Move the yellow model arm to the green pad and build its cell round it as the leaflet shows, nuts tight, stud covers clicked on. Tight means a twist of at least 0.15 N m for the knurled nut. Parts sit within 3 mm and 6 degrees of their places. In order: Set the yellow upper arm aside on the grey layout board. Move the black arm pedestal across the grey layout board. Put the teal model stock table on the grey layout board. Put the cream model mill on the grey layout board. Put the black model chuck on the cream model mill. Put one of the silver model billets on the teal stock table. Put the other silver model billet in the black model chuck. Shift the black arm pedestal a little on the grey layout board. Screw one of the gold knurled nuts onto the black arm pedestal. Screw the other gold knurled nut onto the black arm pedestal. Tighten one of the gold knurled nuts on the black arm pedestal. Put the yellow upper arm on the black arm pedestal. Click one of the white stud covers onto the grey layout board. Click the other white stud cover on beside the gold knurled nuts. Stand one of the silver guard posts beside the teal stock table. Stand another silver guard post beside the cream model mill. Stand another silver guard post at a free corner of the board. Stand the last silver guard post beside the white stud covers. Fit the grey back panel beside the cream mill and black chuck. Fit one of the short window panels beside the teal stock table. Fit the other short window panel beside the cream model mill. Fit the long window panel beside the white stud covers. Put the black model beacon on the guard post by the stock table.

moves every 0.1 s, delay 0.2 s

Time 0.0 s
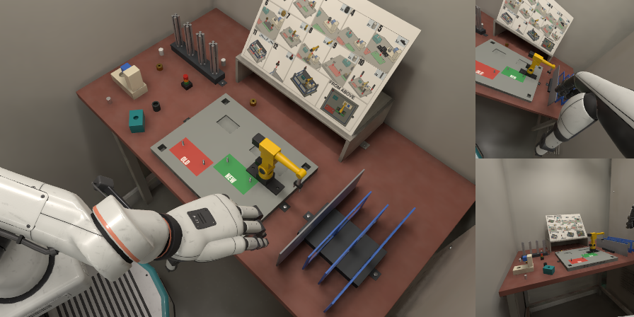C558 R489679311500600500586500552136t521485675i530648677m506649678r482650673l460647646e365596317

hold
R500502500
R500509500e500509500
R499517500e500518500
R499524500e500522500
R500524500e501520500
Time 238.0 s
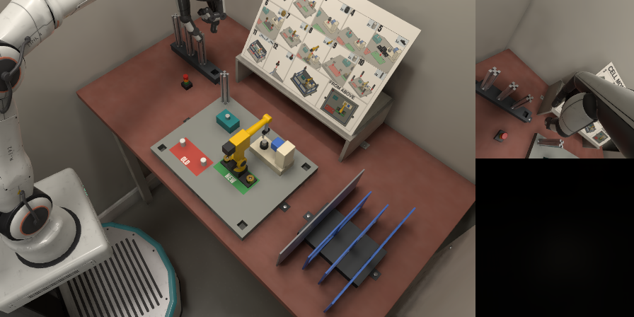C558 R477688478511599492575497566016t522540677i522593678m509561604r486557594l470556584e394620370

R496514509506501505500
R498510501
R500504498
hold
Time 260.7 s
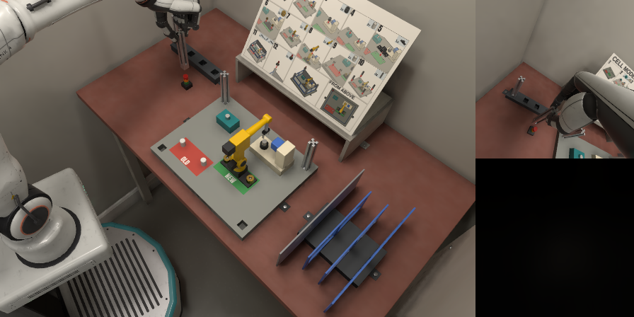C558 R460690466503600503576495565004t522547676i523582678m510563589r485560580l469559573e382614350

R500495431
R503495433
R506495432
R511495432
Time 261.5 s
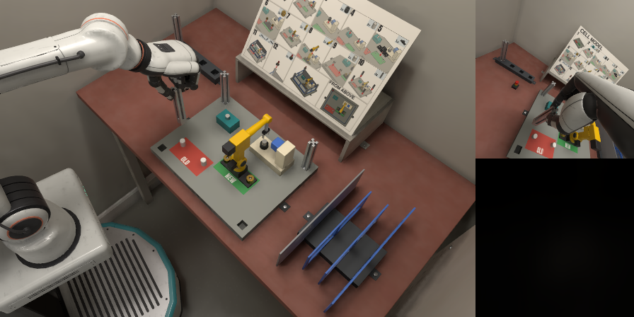C558 R466686405503600504575496565004t522547676i523582678m510563589r485560580l469559573e354617326

R531495439
R534496442
R538496444
R540496445
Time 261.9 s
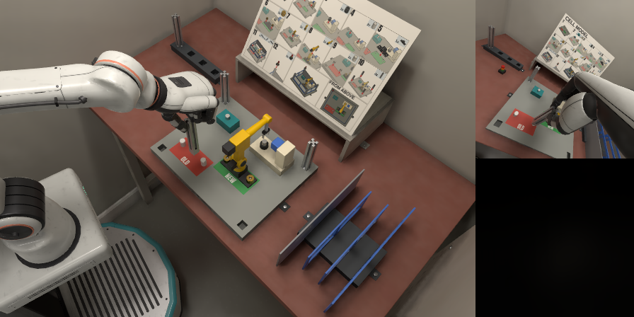C558 R479684380503600503575496566004t522547676i523582678m510563589r485560580l469559573e353617336

R541496444
R541498444
R538501447
R533513455
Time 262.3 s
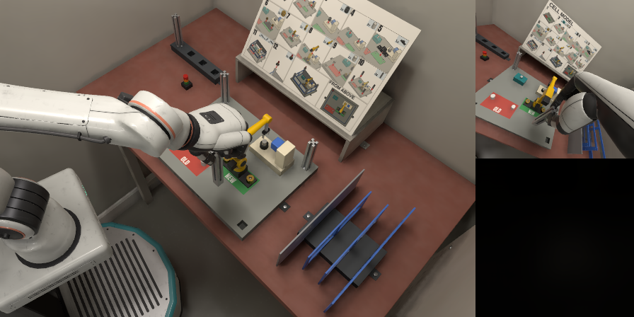C558 R496682356502600503575497566004t522547676i523582678m510563589r485560580l469559573e369614341

R527524464
R515528480
R505524492
R499514499
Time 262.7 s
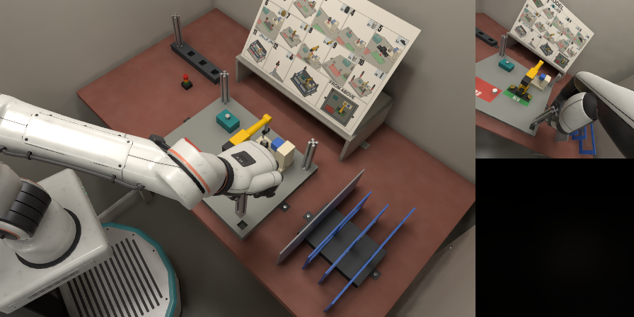C558 R506692343501600502575497566004t521547676i523582678m510563589r485560580l469559573e383614338

R499504500
R499500500500500500500
hold
hold
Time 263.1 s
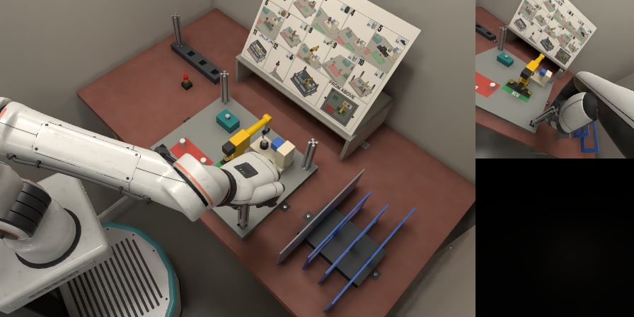C558 R506695343502600502575497566004t522547676i523582678m510563589r485560580l469559573e384614338

hold
hold
R499499501
R499499502
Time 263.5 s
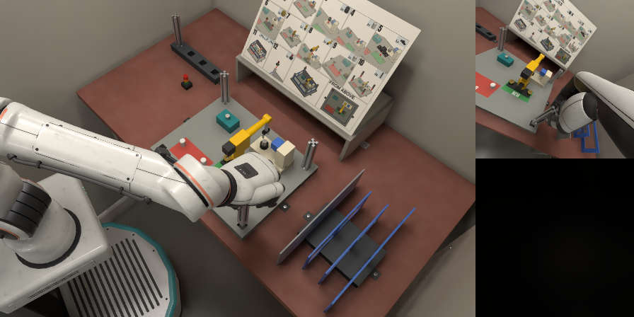C558 R506695343502600502575497566004t522547676i523582678m510563589r485560580l469559573e384614338

hold
hold
hold
hold
hold
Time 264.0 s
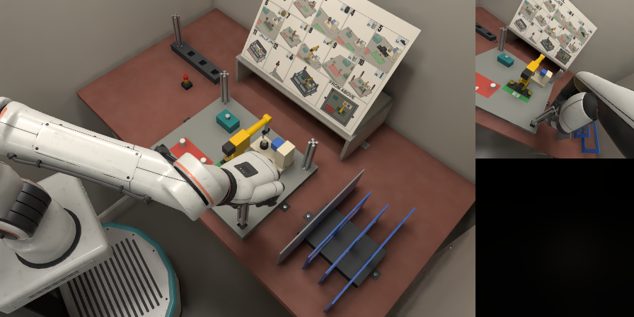C558 R506695343502600502575497566004t522547676i523582678m510563589r485560580l469559573e384614338

hold
R509504498501500508500
R519508497503500516500
R525513497503500521500
R522513499503500520500
R513510500502500513500
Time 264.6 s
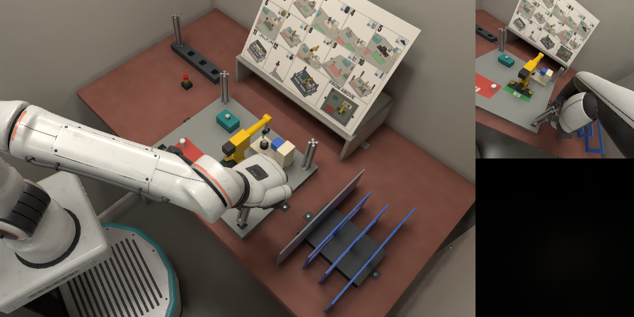C558 R510697343486599505575507566004t522547676i523582678m510563589r485560580l469559573e401617335

R504505500t503519494m500501500r500501499
R501500500
R502498500
R502499500499500497500
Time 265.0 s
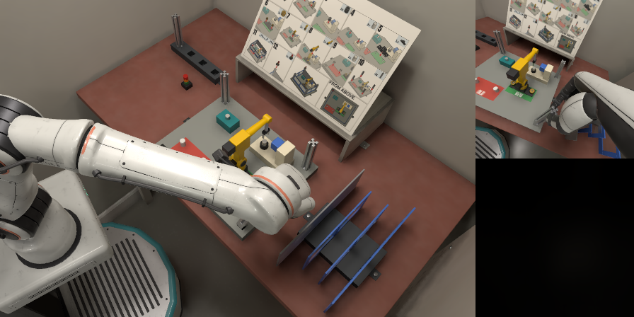C558 R515701342471595507573518566004t522548676i523582678m510564589r486561579l469559573e412621333

R499499500499500495500
R491497500499500490500
R483497500499500486500
R478497500498500484500
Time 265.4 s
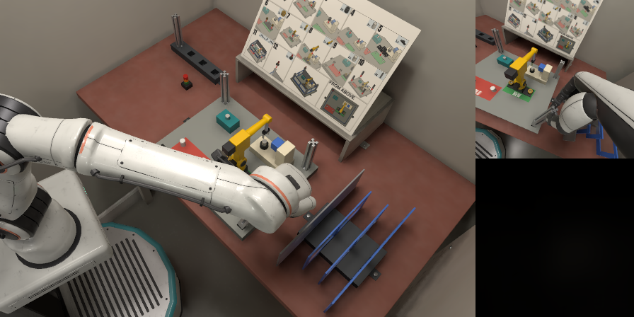C558 R515701342478597506574513566004t522548676i523583678m510564589r486561579l469559572e407619334

R478499501498500485500
R481501501499500487500
R486504500499500491500
R491506500499500495500
